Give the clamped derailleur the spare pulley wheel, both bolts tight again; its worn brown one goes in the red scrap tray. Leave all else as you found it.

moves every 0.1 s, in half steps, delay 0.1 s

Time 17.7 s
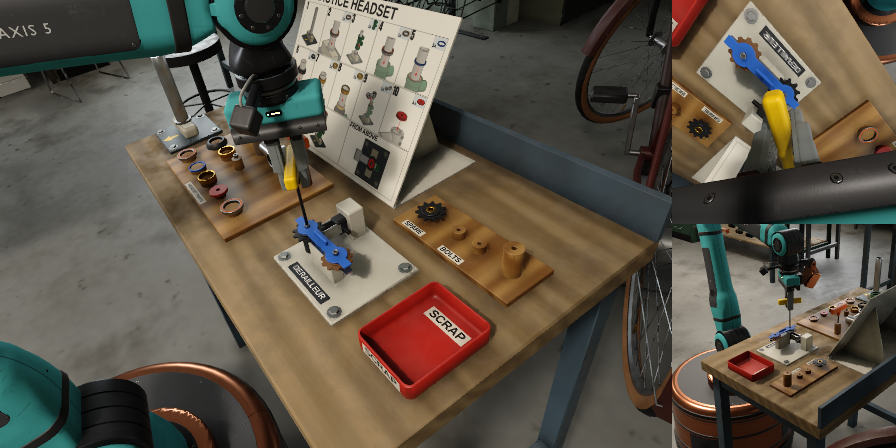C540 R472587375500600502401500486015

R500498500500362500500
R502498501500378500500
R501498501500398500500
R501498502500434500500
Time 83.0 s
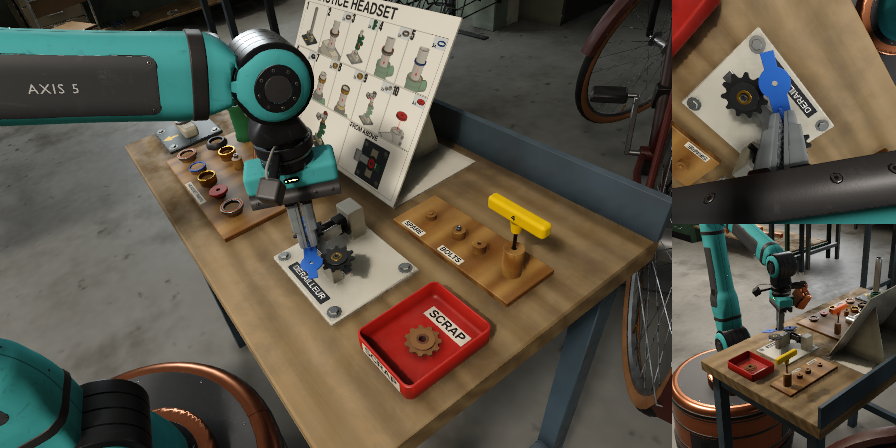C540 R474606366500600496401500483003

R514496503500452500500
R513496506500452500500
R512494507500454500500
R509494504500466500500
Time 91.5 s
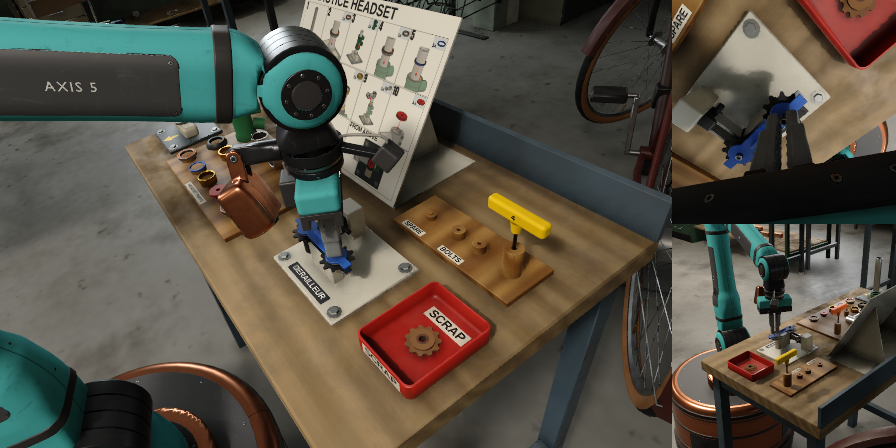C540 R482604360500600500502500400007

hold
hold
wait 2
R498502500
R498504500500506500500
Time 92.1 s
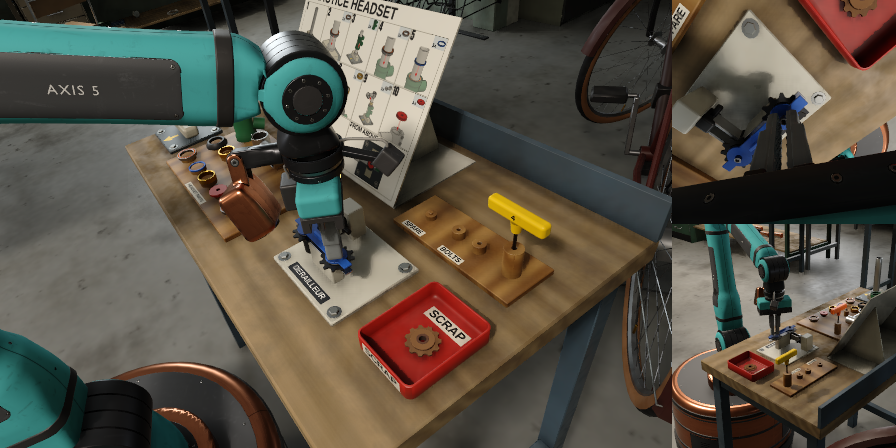C540 R482605360500600500502500400007

R498504498500544500500
R498502498500590500500
R500502498500624500500
R500502498500642500500
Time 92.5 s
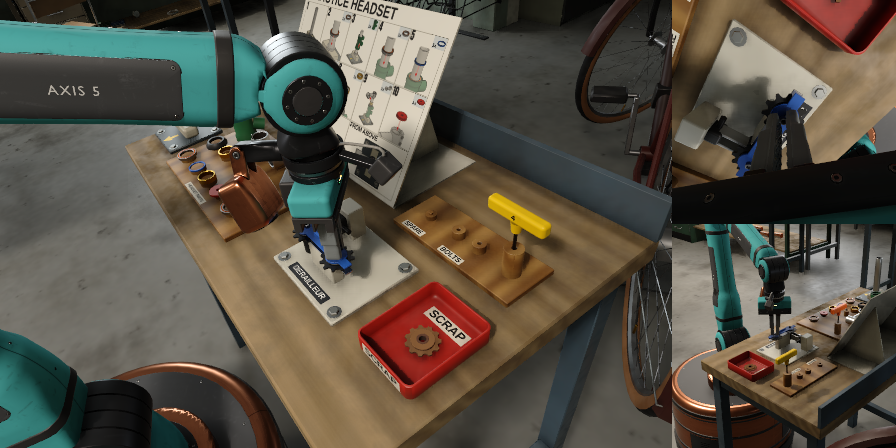C540 R482606360500600500474500403007

R499502498500646500500
R498502497500648500500
R499502496500648500500
R498502496500648500500
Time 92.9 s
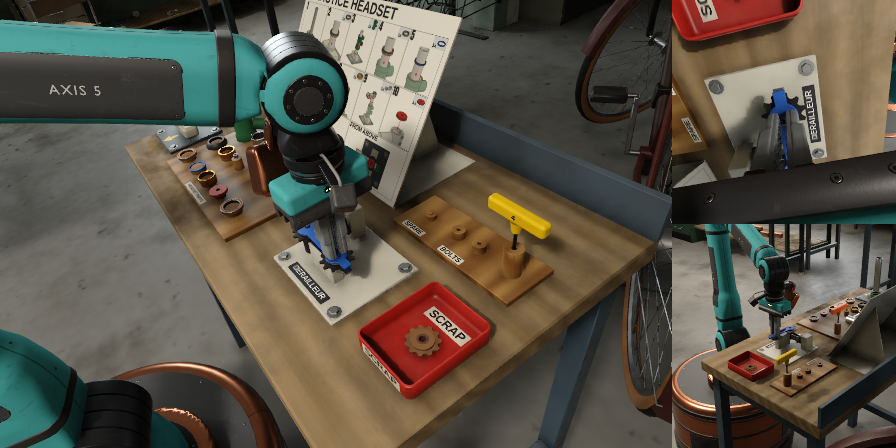C540 R483606360500600500412500452007

R498502495500650500500
R499502496500650500500
R498502496500650500500
R497504497500648500500
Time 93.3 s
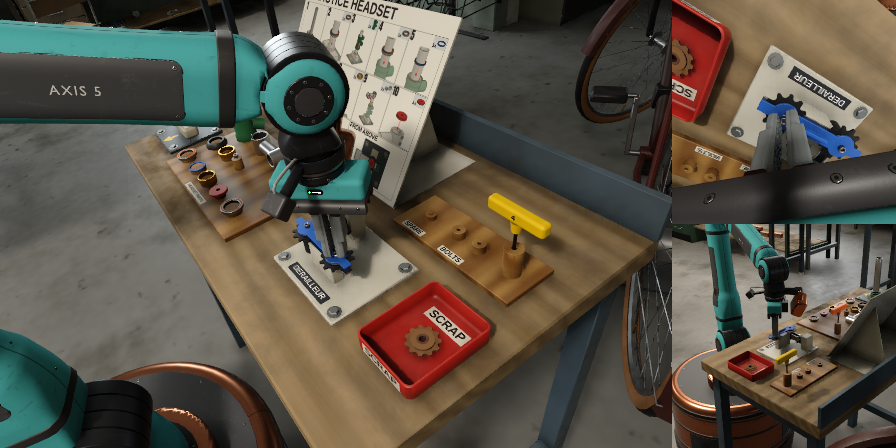C540 R483606360500600501405500532007

R497502497498648501500
R498502497498648501500
R497502497499648501500
R497502498500650500500
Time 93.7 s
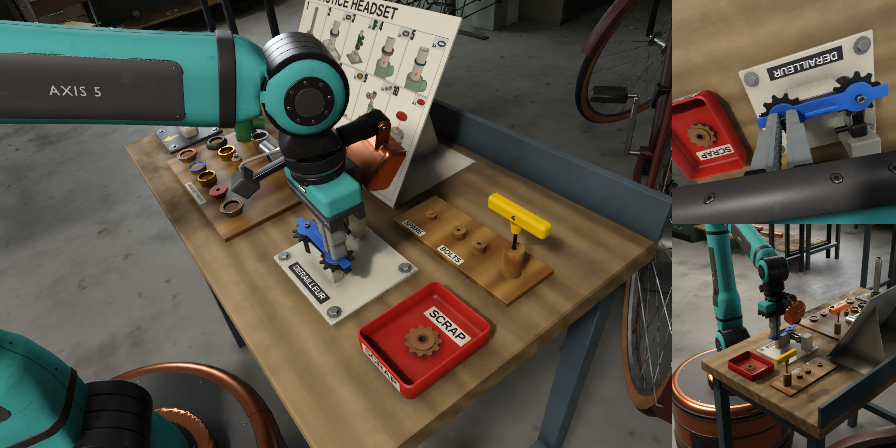C540 R483606360500600501459499591007

R497502497498650499500
R496502498498650500500
R496502496498648502500
R495502497501648502500
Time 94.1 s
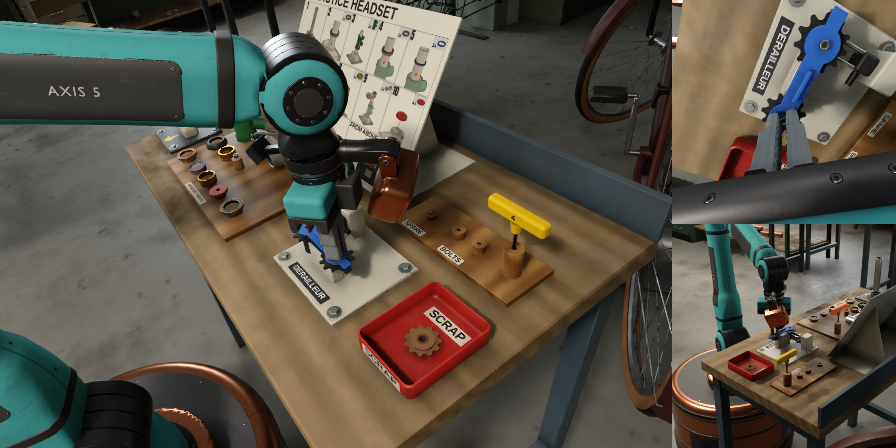C540 R483606360500600500540499592007

R496502498501648502500
R496502498498648501500
R497502498499648502500
R496502498499648502500
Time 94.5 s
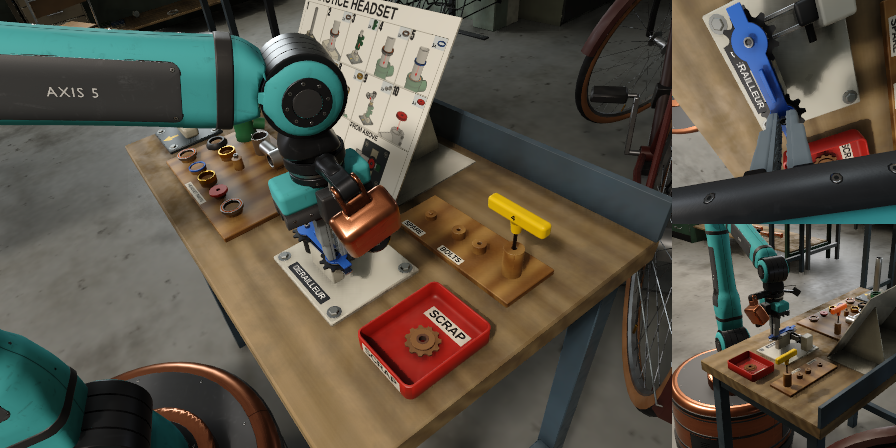C540 R483606360501600501594499533007

R497502497500650502500
R496502498500650502500
R496504499500650502500
R496504500501640502500
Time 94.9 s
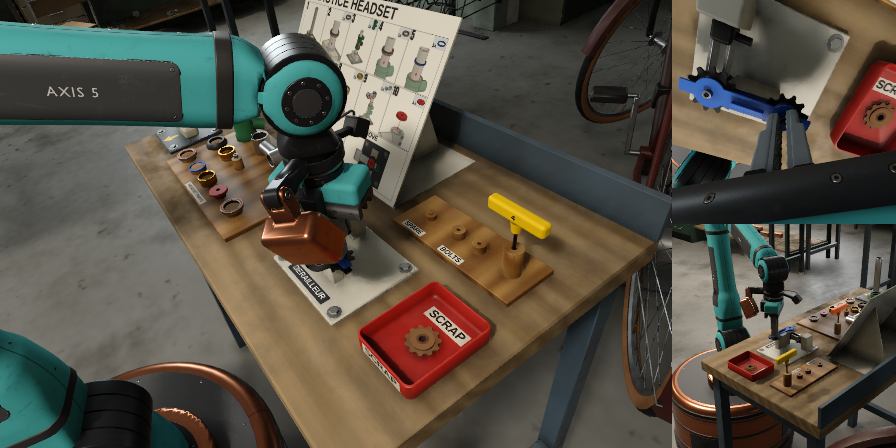C540 R483606360501600500588500452007

R497504499501602502500
R496504499499558501500
hold
hold
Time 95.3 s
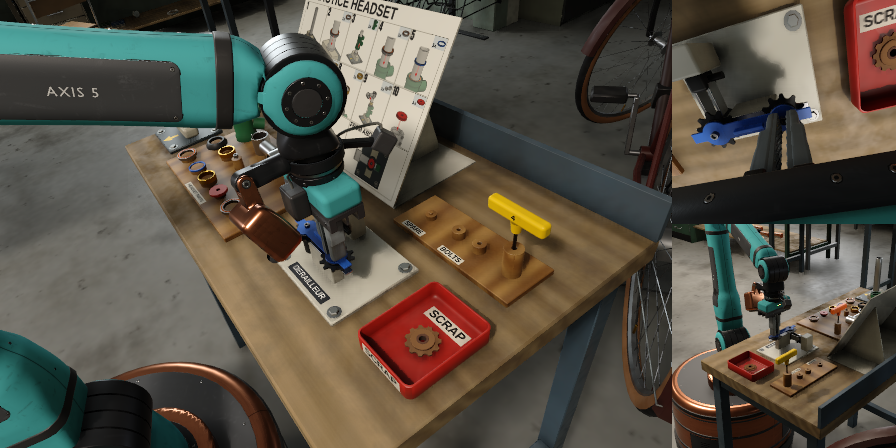C540 R482606360501600500551500414007

hold
hold
hold
R498498499500500500500
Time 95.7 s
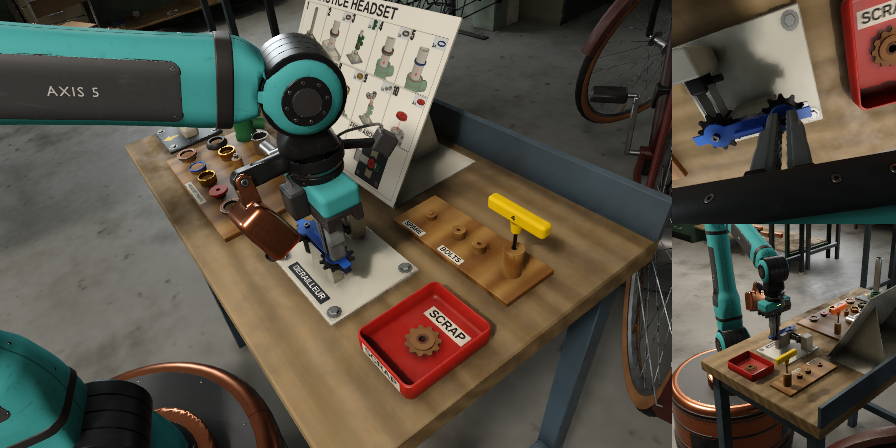C540 R482606360501600500550500413007

hold
hold
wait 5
R498500499500454500514
R498502499500408500507
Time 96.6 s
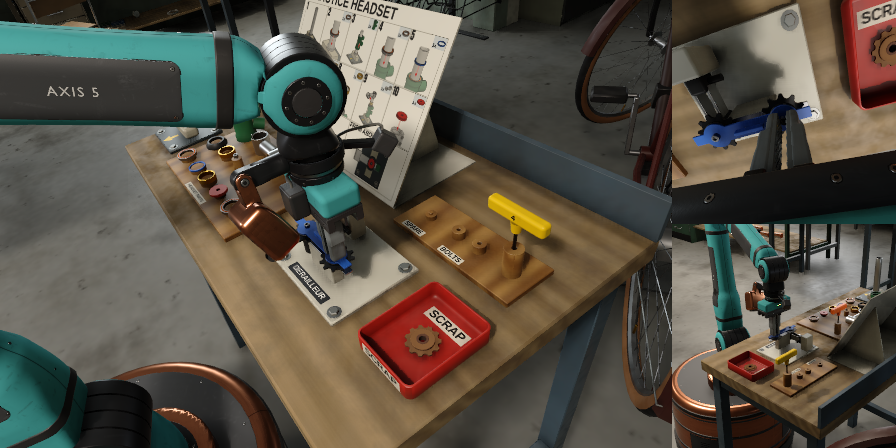C540 R482606360501600500550500414007

R498502499500372500500
R498500499500358500500
R499498498500354500500
R497496499500354500500
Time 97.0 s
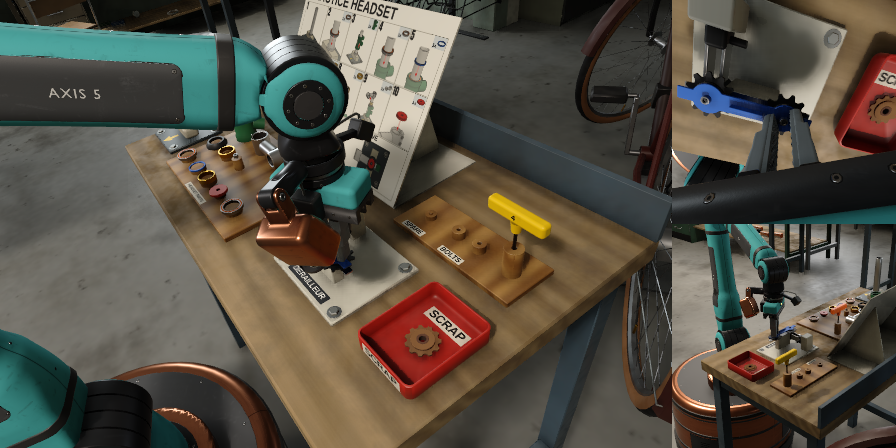C540 R483606360500600501593500464014

R498496499499352498500
R498498498500352498500
R498498500500352498500
R498498499500352500500
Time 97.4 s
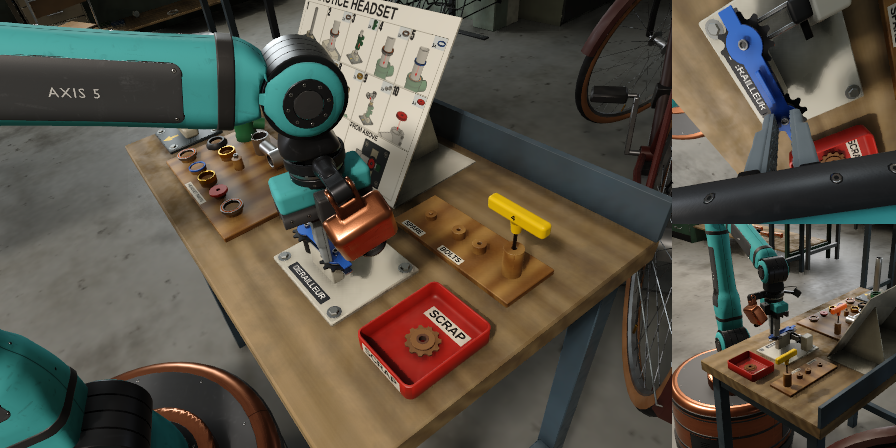C540 R482606359500600500589500545014

R498498499500352500500
R499498499500352500500
R497498499500354500500
R498498501502354499500
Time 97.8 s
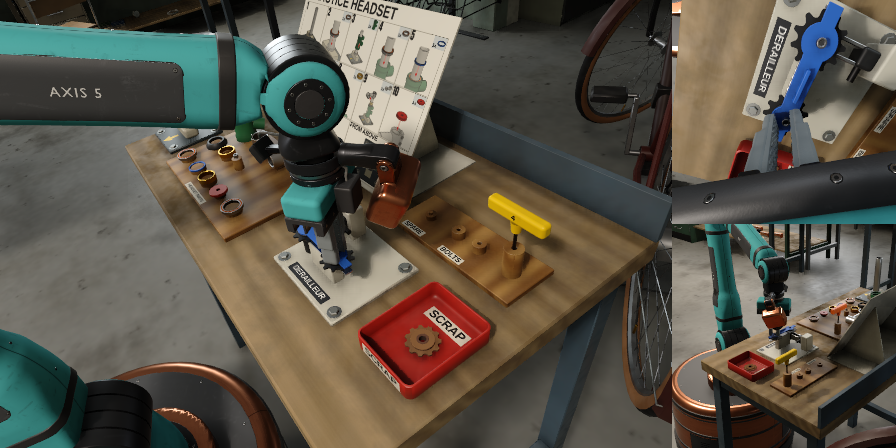C540 R483606360500600500527500596014

R498498500502352500500
R500498500502352498500
R500498500500352498500
R500498500500352500500
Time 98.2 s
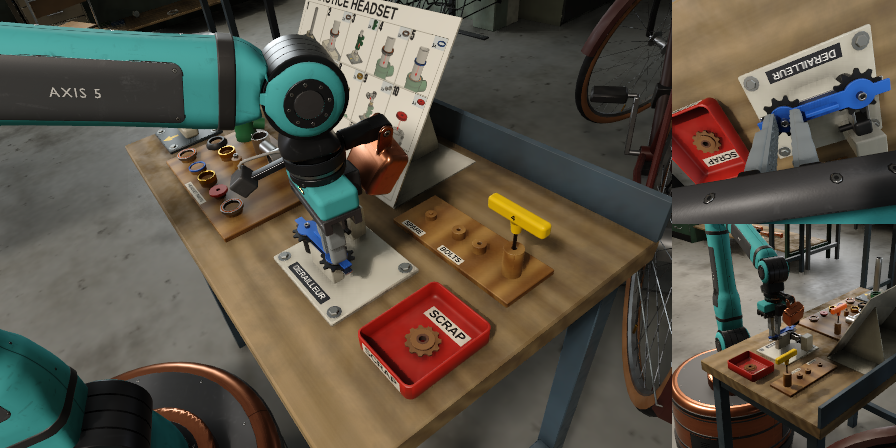C540 R483606360500600500448500585014

R499498502500352500500
R498498501500352500500
R498498501500354500500
R498498501500354500500
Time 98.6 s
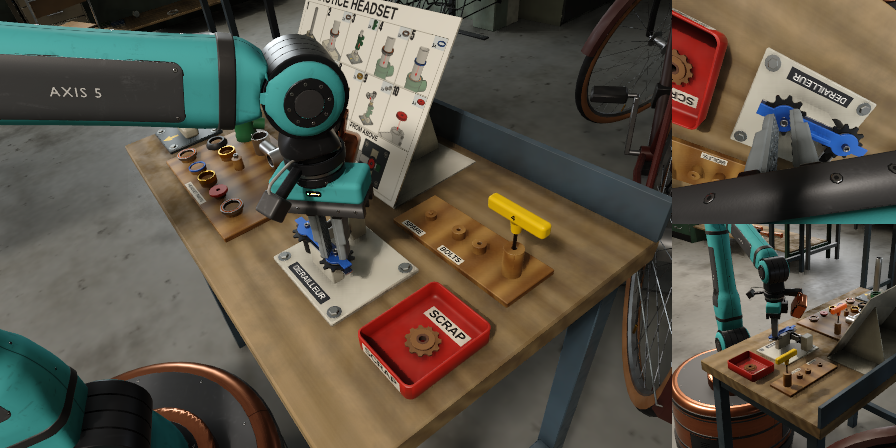C540 R483606360500600500402500519014

R498498500500352500500
R498498500500352500500
R498498499500352500500
R499498497500352500500
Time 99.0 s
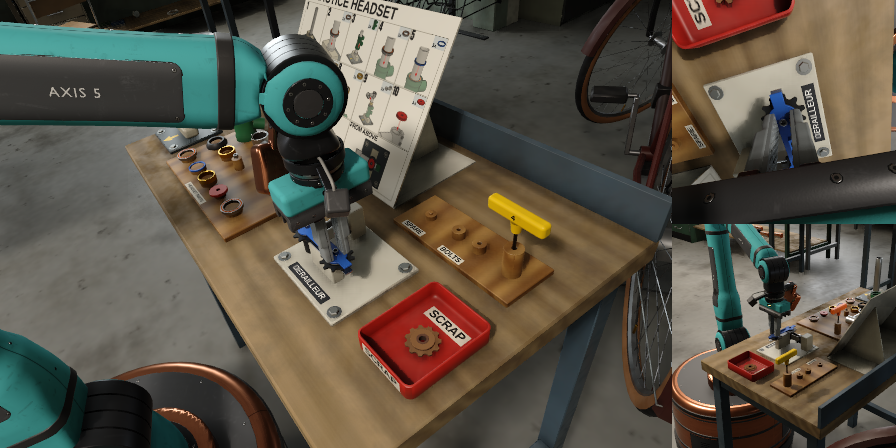C540 R482606360500600500419500441014

R500498500500352500500
R500496500500360500500
R500496500500398500500
R498498500500450500486
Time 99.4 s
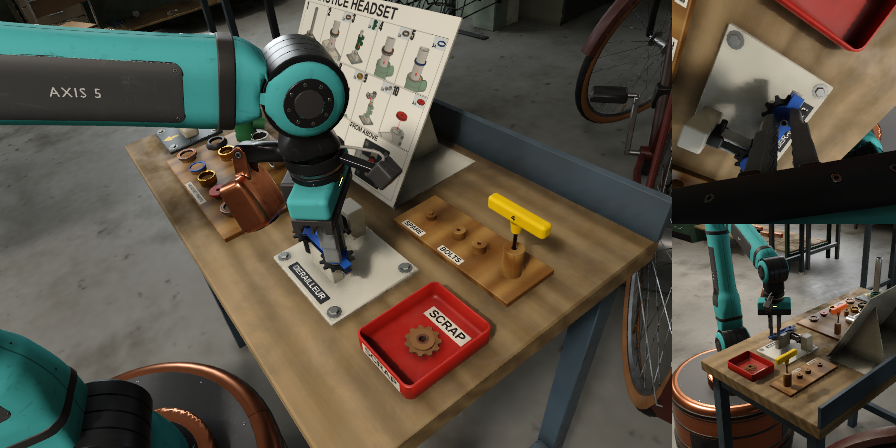C540 R483606360500600501487501401014

R498498498498524500500
R498498498498584500500
R498498498500624500500
R500498498500640500500
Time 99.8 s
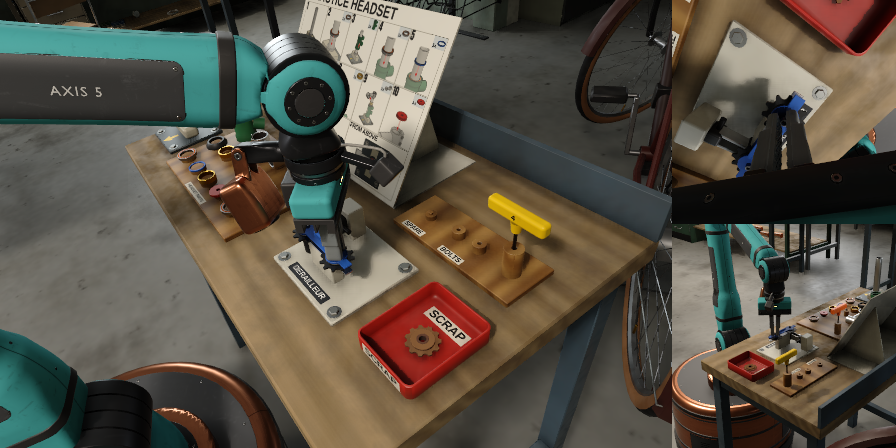C540 R483606360500600500475500403007

R499498498500646500500
R499498498500648500500
R499498499500648500500
R498498499500648500500
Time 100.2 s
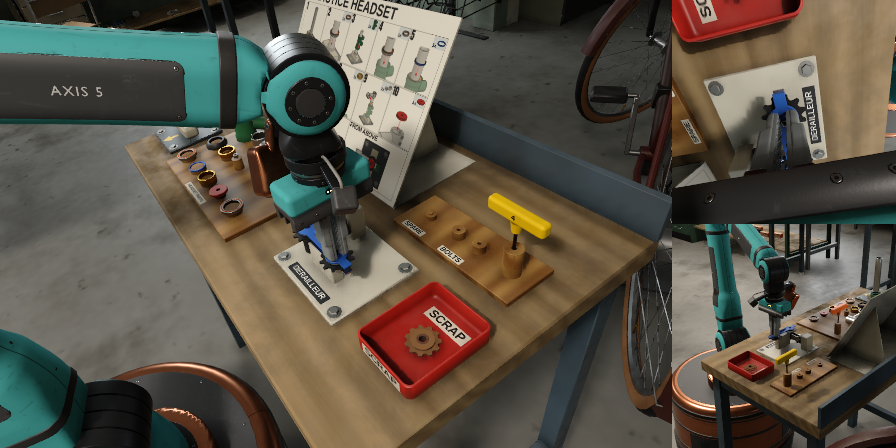C540 R483606360500600500412500452007

R498498499501648498500
R498498500500648498500
R498498500500648498500
R498498500500646498500
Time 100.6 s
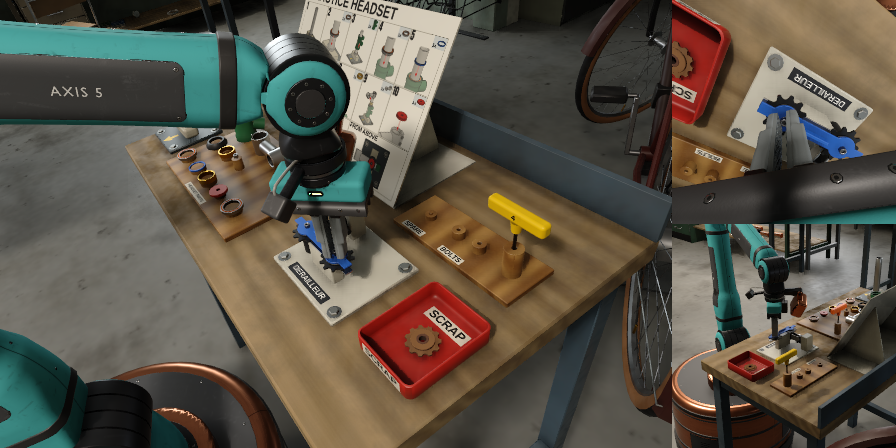C540 R483606360499600500405499533007

R498498501499646498500
R498498501500646500500
R500498500500648500500
R500498500500648500500
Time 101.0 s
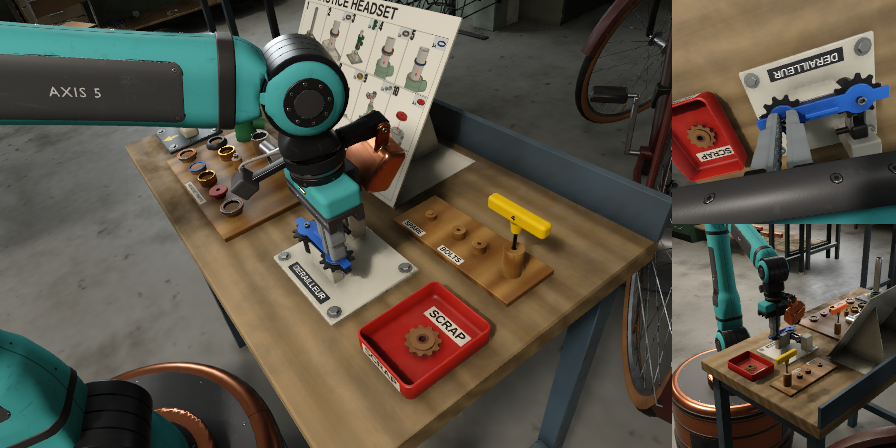C540 R483606360500600500459500591007

R500500500500648500500
R500500500498648500500
R500500500498648500500
R499500498500648500500
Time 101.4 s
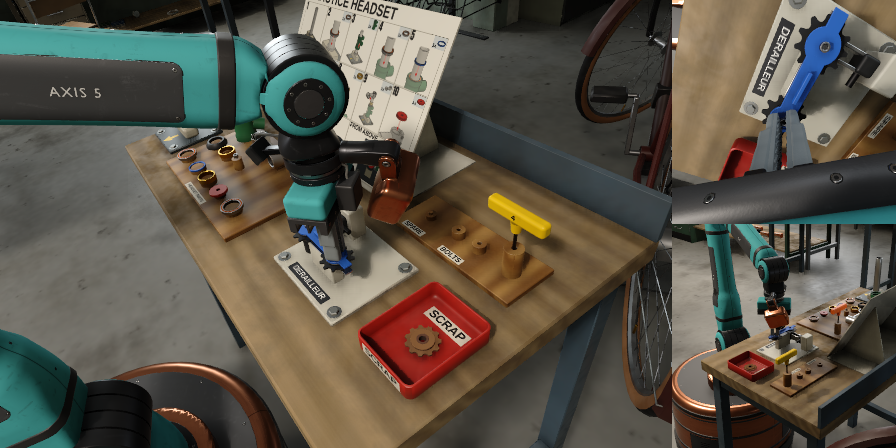C540 R483606360500600501540500592007

R499500498500648500500
R499500499500648500500
R498500499500646500500
R498500499499646502500
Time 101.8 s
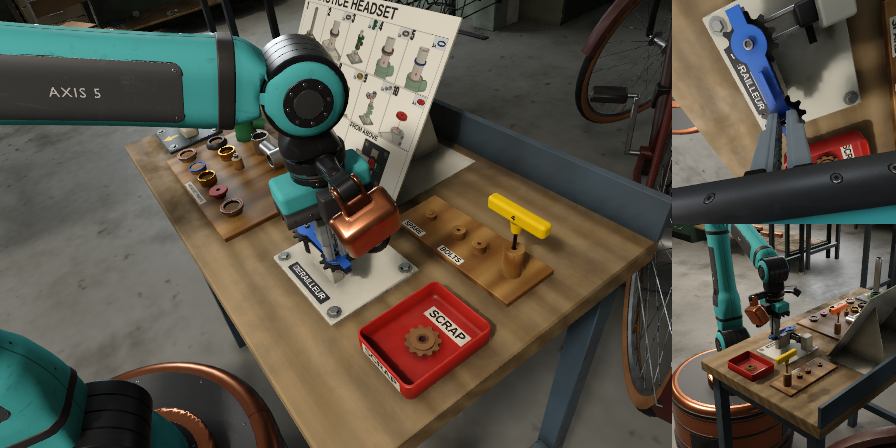C540 R483606360500600501595500532007

R500500498500648502500
R500500498500648502500
R500498498498648500500
R497498499498640501500
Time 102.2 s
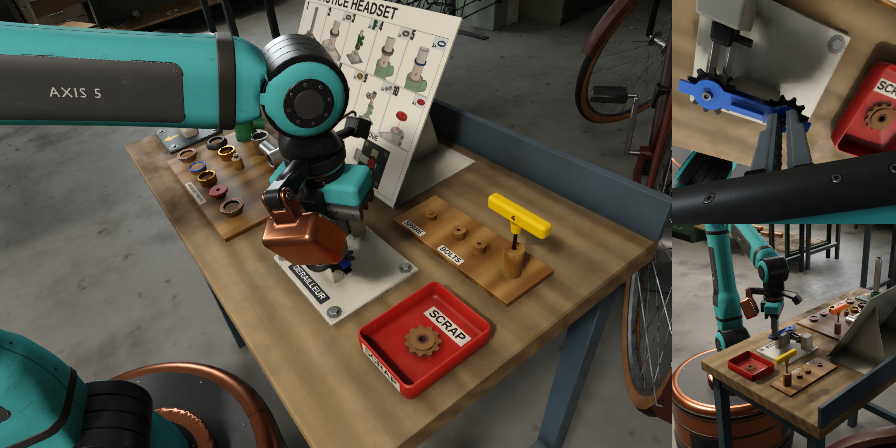C540 R483606360500600501588500452007

R497498499500602500500
hold
R498498499500522500500
hold
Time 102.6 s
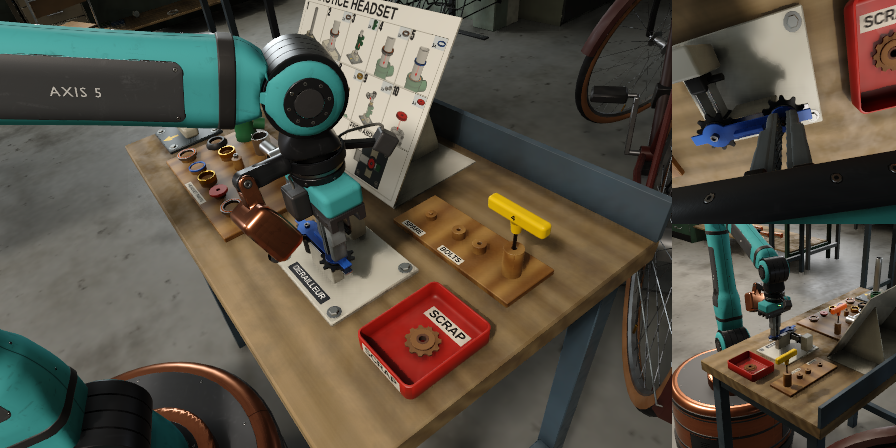C540 R483606360500600500551500414007

hold
hold
hold
R498498499500454500514
R498498499500408500507
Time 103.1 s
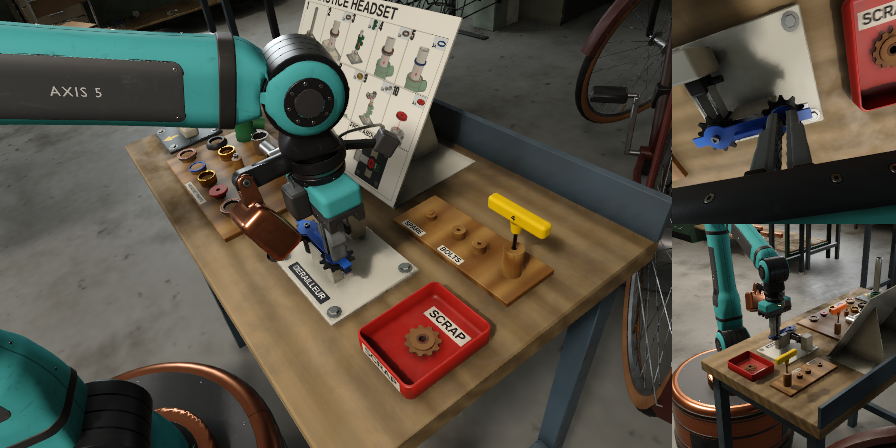C540 R483606360500600500550500413007

R498498499500372500500
R498498499500358500500
R499498498500354500500
R497498499500352500500
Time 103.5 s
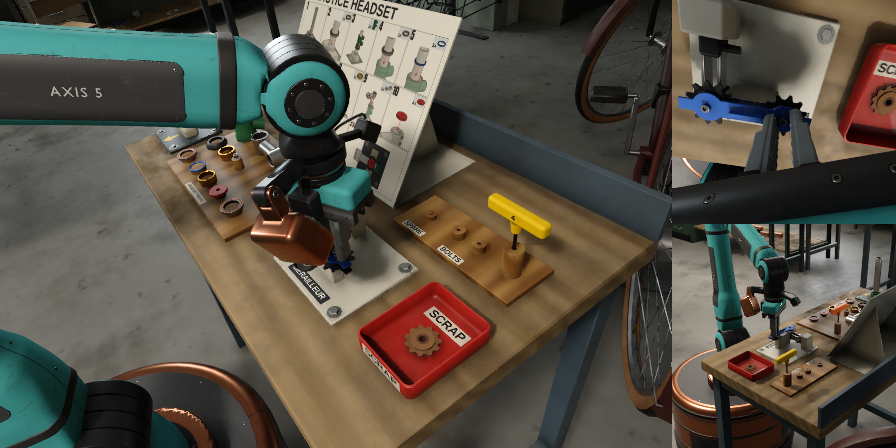C540 R483606360500600500589500455014

R498498499499352498500
R498496500500352498500
R498496500500352498500
R497498501500354500500
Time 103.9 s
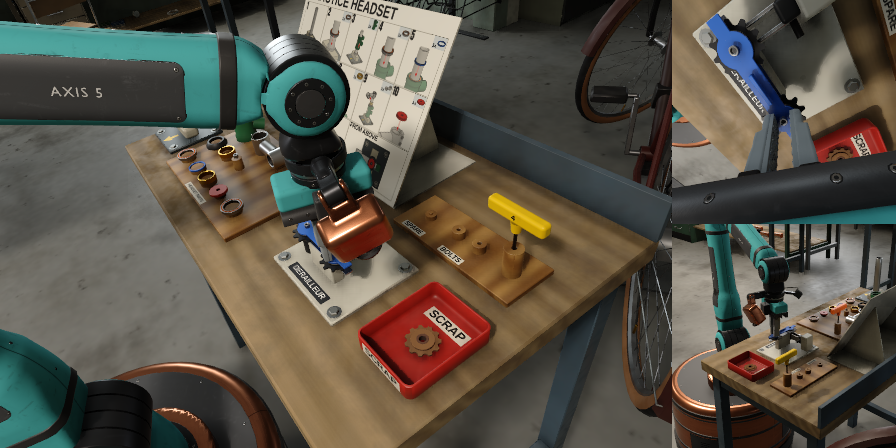C540 R483606360500600500593500535014

R497498501500354500500
R497498500500352500500
R497498499500352500500
R497500499502352499500
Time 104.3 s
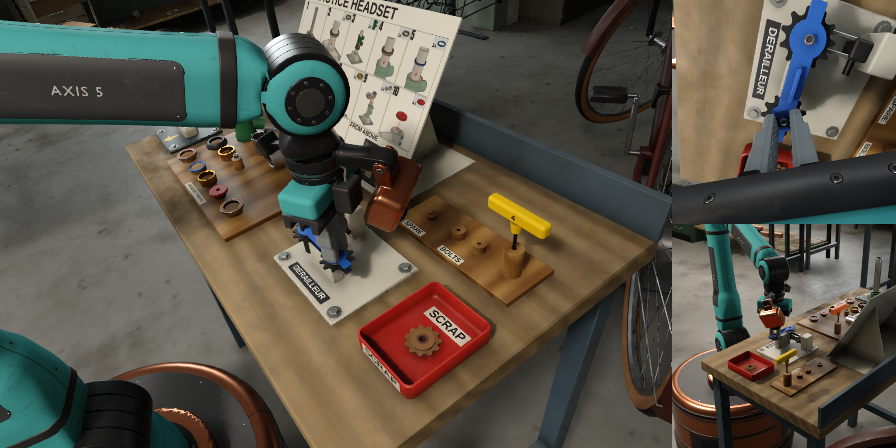C540 R483606360500600500537500593014

R498500498502352500500
R498498500502352500500
R500496500500352500500
R500496500500354500500
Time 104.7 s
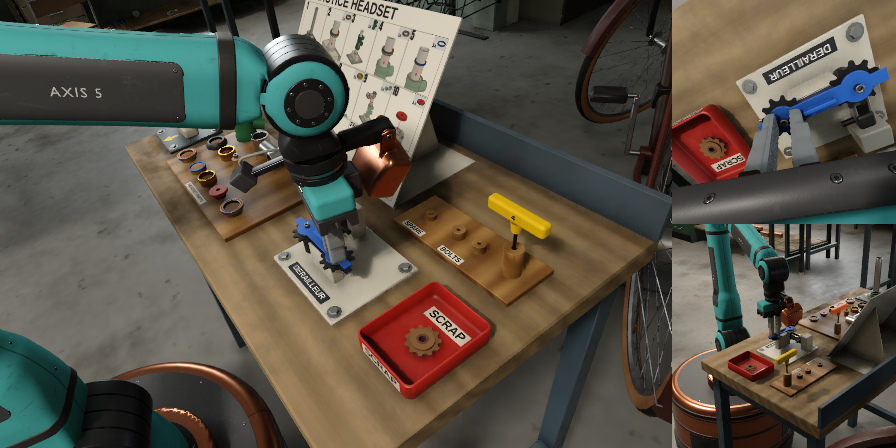C540 R483606360500600500457500590014

R500498500500354500500
R500498500500354500500
R499498498500352500500
R499498498500352500500
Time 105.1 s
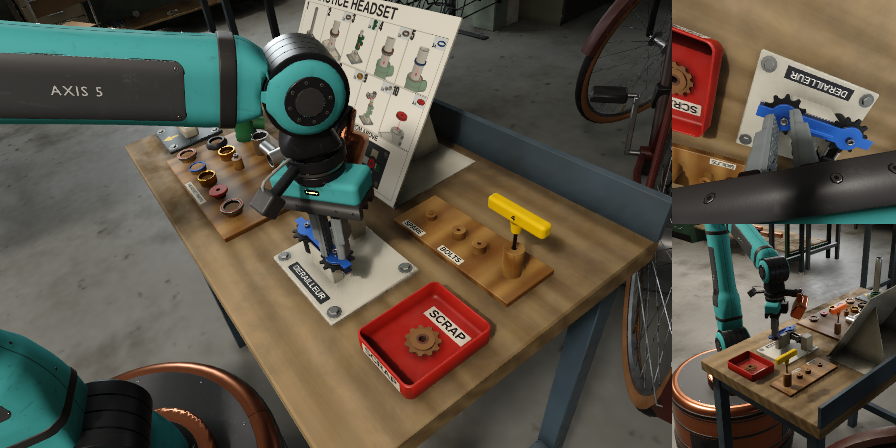C540 R483606360500600500404500530014

R498500498500352500500
R498500500500352500500
R497500501500352500500
R497498501500352500500
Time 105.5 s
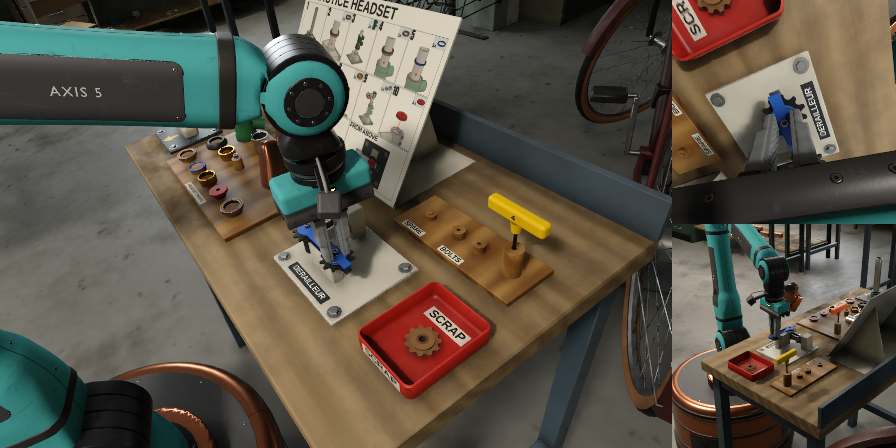C540 R483606360500600500414500450014

R497498500500352500500
R497496500500360500500
R497498499500398500500
R498498500500450500486
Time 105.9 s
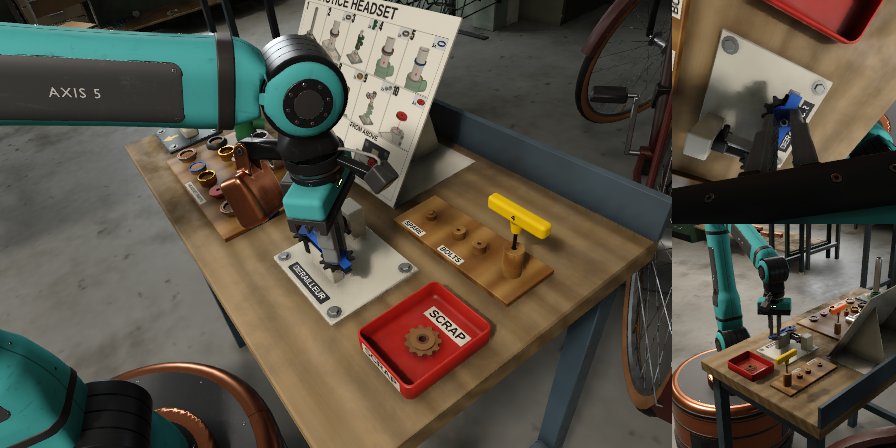C540 R482606360500600500478500402014

R500498500500524500500
R500498500500584500500
R500498500500624500500
R500498500500642500500
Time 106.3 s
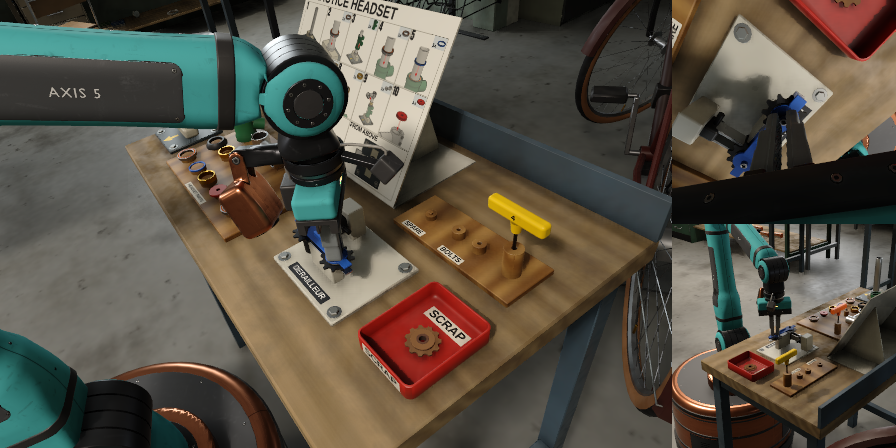C540 R482606360500600500483500401007

R499498498500648500500
R499498498500648500500
R499498499500648500500
R499498497500648500500
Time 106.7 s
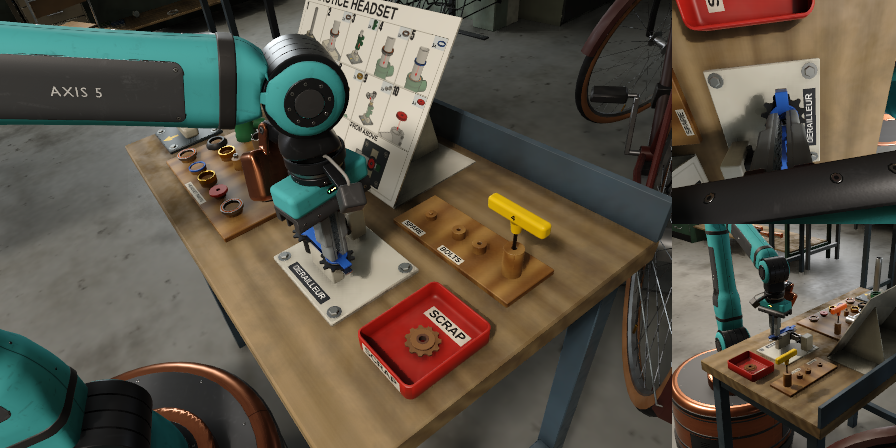C540 R482606360500600500418500443007

R499498497500648500500
R498498498500648500500
R498498498500648500500
R498498498500648498500
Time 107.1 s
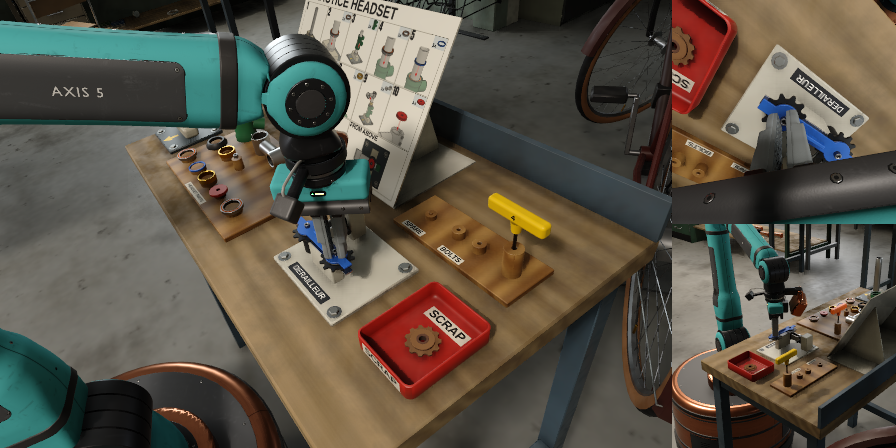C540 R483606360499600500402499522007

R497498497499648498500
R498498497499648498500
R497498497500650500500
R499498497499650502500
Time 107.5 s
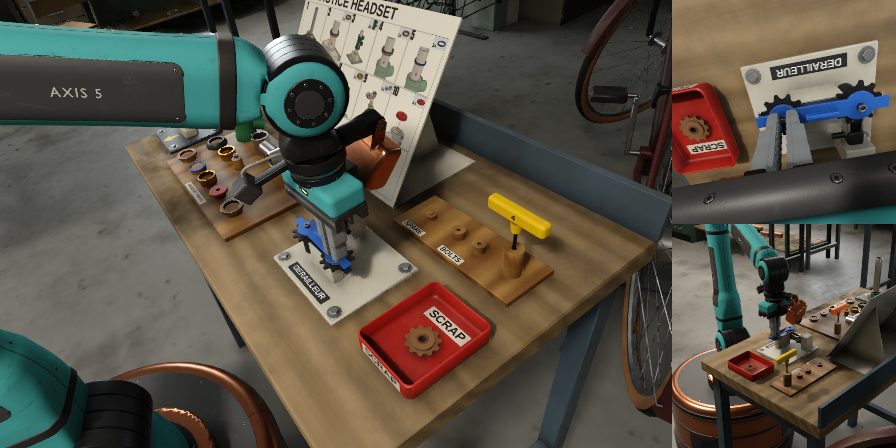C540 R483606360500600501450500587007

R499498497499648502500
R498498498500648502500
R500498500498648500500
R500498500498648501500
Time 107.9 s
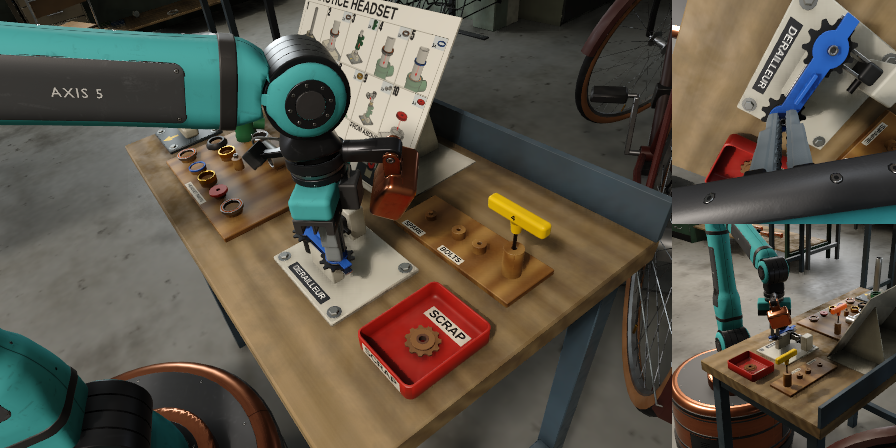C540 R483606360500600501530499595007

R500498500498648501500
R499498501500646500500
R499498502500646500500
R499498502500648500500
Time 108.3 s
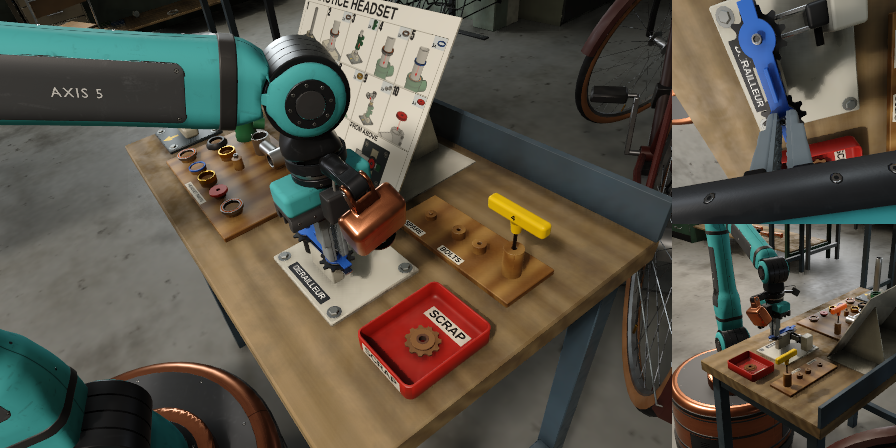C540 R483606360500600500591500542007

R500498500500648500500
R500498500500648500500
R500498500500648500500
R500498500500640500500
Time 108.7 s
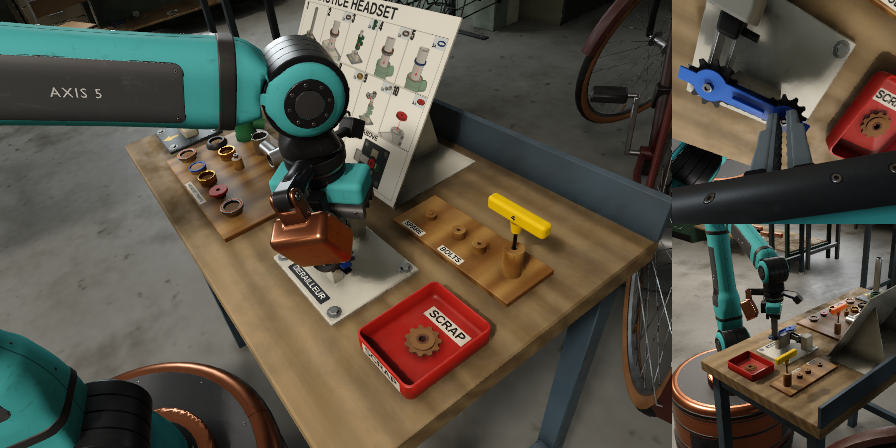C540 R483606360500600500592500462007

R500498500500602500500
hold
hold
hold
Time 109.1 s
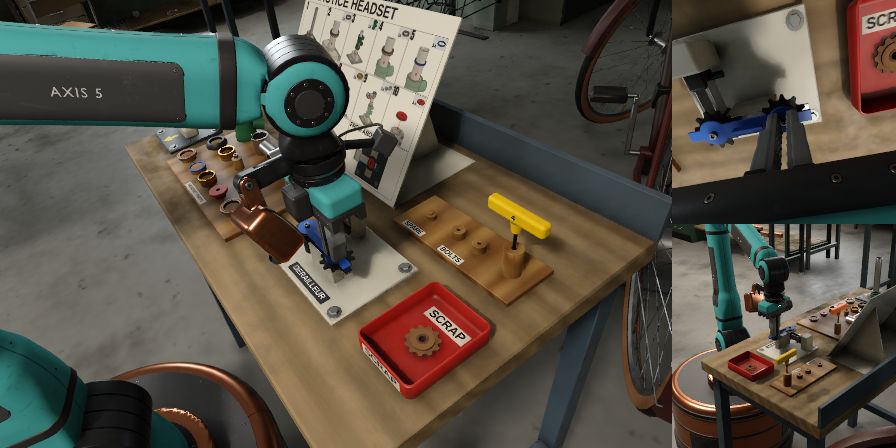C540 R483606360500600500553500415007

hold
hold
R498498499500500500500
hold
hold
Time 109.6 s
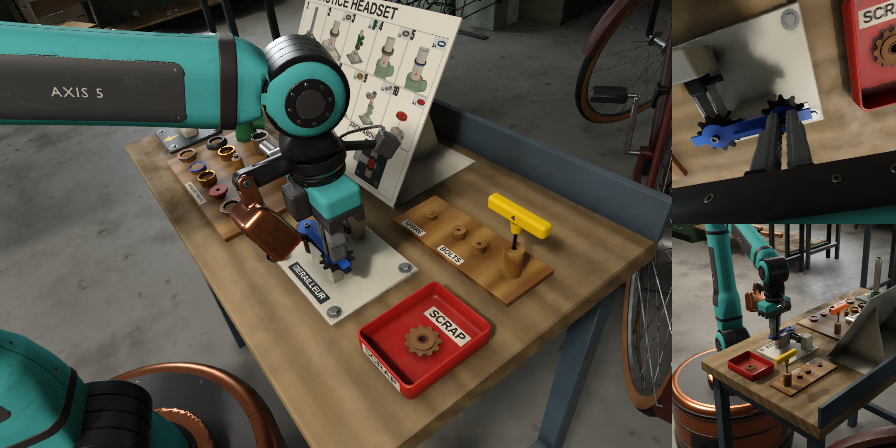C540 R483606360500600500550500413007

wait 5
R498498499500492500514
R500496500501454498507
R500496500501410498500
R499496502501376498500
